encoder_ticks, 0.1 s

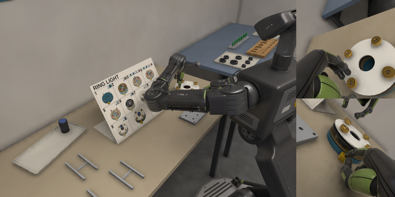R joints 53 58 -82 132 15 -47 58, 409 -97 843, 25 18 -95, 78 55 31, 0, tips 33 78 94, 29 110 121, 5 40 64, -10 38 59, -22 38 55. L joints 73 36 -68 102 64 -69 23, 519 66 937, 0 0 -100, -76 65 0, 36, tips 15 -21 125, 23 -72 125, 6 -72 125, -10 -40 66, -21 -39 60. Torso joints 381. Base. Camera -379 849 1614, 71 -44 -55, -54 -84 -2
2649,2703,1117,3548,2221,1513,2713,0,33,78,94,29,110,121,5,40,64,-10,38,59,-22,38,55,2874,2454,1271,3209,2781,1260,2309,36,15,-21,125,23,-72,125,6,-72,125,-10,-40,66,-21,-39,60,381,0,0,2048

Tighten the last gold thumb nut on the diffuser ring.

2653,2697,1112,3542,2232,1505,2706,0,33,78,95,29,108,123,5,41,64,-10,38,59,-22,38,55,2874,2454,1271,3208,2782,1260,2308,36,15,-21,125,23,-72,126,6,-72,125,-10,-40,66,-21,-40,59,381,0,0,2048
